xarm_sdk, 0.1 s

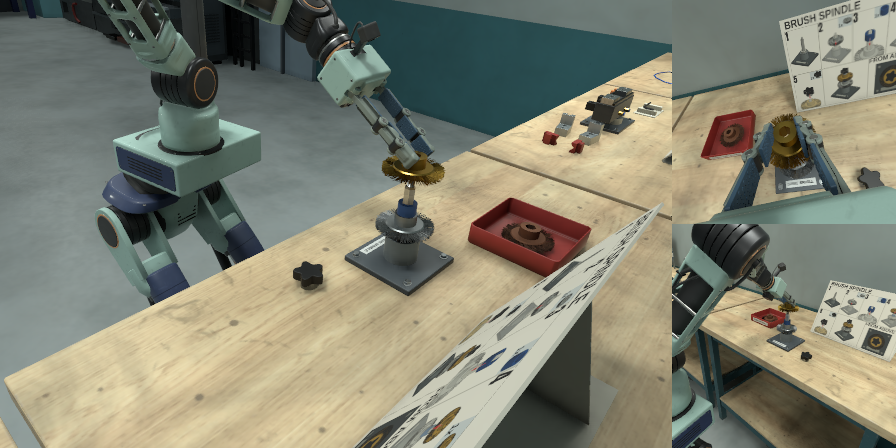R 604 -54 213, 80 -7 -59, -9 -100 1, 36. Base. Camera 884 -724 497, -45 73 -51, 83 55 6
arm.set_servo_cartesian([603.5, -54.2, 213.0, 179.5, -53.7, -4.6])
arm.set_gripper_position(224)
base.move(0.0, 0.0, 0.0)

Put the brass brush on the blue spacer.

arm.set_servo_cartesian([603.4, -53.7, 208.0, 179.5, -53.8, -4.7])
arm.set_gripper_position(167)
